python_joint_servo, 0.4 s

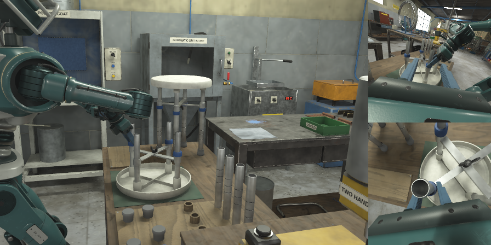R joints 76 23 -99 111 -140 83 94, 459 -33 166, 53 1 -85, 1 -100 0, 35. L joints 68 59 -101 91 11 54 -127, 458 143 250, 12 -99 0, -99 -12 0, 56. Torso joints 403. Base. Camera -176 -1268 607, 58 78 -25, 81 -59 2
right.servo_j([1.319, 0.396, -1.723, 1.939, -2.443, 1.450, 1.647])
right.gripper.move(0.035)
left.servo_j([1.188, 1.037, -1.755, 1.584, 0.193, 0.936, -2.219])
left.gripper.move(0.056)
torso.move(0.403)
base.move(0.000, 0.000, 0.000)

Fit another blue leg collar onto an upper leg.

right.servo_j([1.305, 0.395, -1.732, 1.925, -2.459, 1.437, 1.647])
right.gripper.move(0.001)
left.servo_j([1.188, 1.035, -1.755, 1.580, 0.194, 0.938, -2.217])
